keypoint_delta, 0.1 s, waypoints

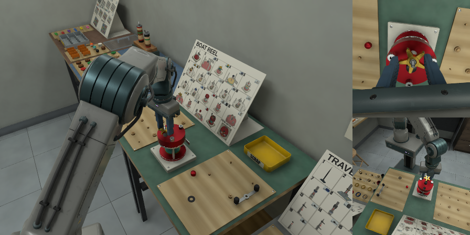R -69 589 713, 0 100 0, -68 0 73, 41. Camera 731, -3 61 79, 100 5 0

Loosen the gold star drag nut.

R500500501512500485486501515
